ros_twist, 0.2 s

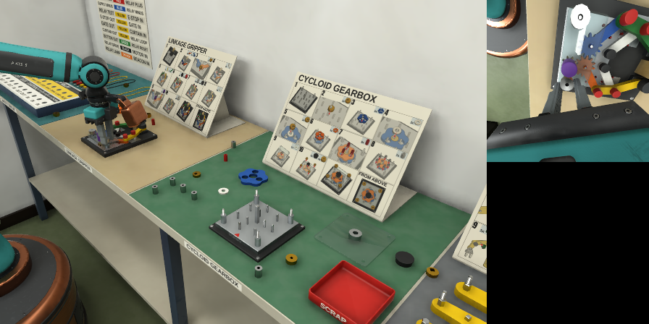R 396 -324 899, 0 0 -100, 100 7 0, 24. Base. Camera -473 -1258 1498, 77 39 -50, 44 -90 0

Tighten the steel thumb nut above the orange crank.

twist: {linear: {x: -0.012, y: 0.008, z: 0.000}, angular: {x: 0.00, y: 0.00, z: -2.00}}
gripper: {position: 0.000}
cmd_vel: {linear: {x: 0.000, y: 0.000}, angular: {z: 0.00}}
